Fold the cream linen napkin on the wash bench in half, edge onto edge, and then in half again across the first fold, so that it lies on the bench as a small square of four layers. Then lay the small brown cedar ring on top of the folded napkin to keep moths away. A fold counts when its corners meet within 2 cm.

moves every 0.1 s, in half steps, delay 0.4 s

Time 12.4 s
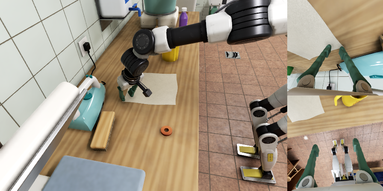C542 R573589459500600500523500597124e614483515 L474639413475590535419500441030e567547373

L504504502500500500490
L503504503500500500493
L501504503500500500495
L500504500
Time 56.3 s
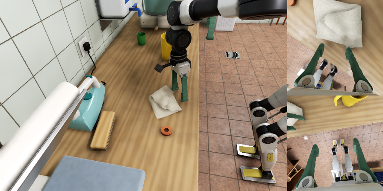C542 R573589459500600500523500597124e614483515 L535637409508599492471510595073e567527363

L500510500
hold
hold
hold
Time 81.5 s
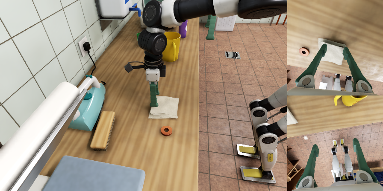C542 R573589459500600500523500597124e614483515 L506633396500600500514500599060e567527365

L496516489
L497514492
L498514495
hold
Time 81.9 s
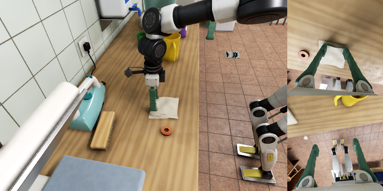C542 R573589459500600500523500597124e614483515 L505637394500600500513500599060e567530364

hold
hold
hold
L500502500
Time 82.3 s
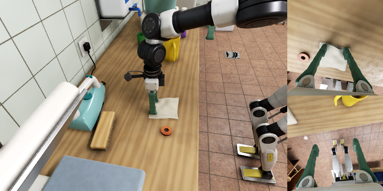C542 R573589459500600500523500597124e614483515 L505639393500600500513500599060e566532364

hold
L500504500
hold
L501504498500500500504
L499504497
L498504495500500500508
L499506493
hold
L501506498503500499500
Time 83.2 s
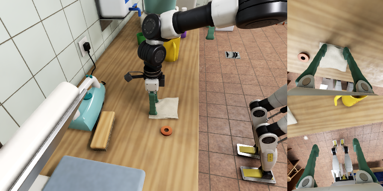C542 R573589459500600500523500597124e614483515 L505640393499600500513500599061e566532364

L500506500503500499508
L501506503
L502506505500500500508
L503506508
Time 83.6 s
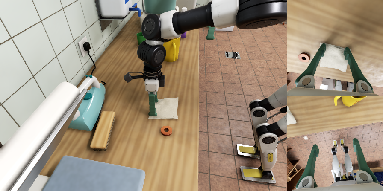C542 R573589459500600500523500597124e614483515 L505640392500600501513500599068e566532364

L502506505
hold
L501506503
hold
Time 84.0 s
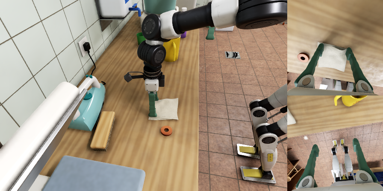C542 R573589459500600500523500597124e614483515 L505640393499600500513500599083e566532364

hold
L499496502
L501492503503502497500
L501488503
L500482500
L502468496
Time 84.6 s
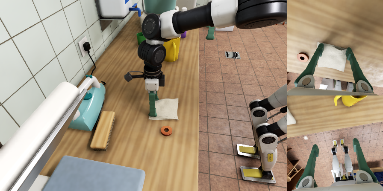C542 R573589459500600500523500597124e614483515 L505640394500600500513500599083e566532365

L503458493
L505460489
L505468489498500499500
L503484493
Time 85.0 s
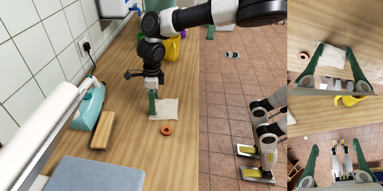C542 R573589459500600500523500597124e614483515 L505636394501600502514498599083e567529363

hold
hold
hold
L506500477500502500496
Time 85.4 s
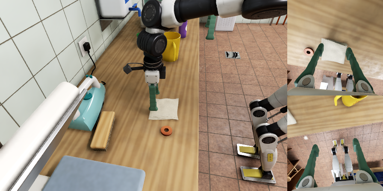C542 R573589459500600500523500597124e614483515 L506628392500600501514499599083e567524360

L516500452499504502488
L523502427499506502500
L526502411500508500481
L526502406500508500500
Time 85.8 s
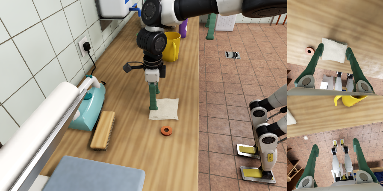C542 R573589459500600500523500597124e614483515 L506628391501600501514499599083e567524358

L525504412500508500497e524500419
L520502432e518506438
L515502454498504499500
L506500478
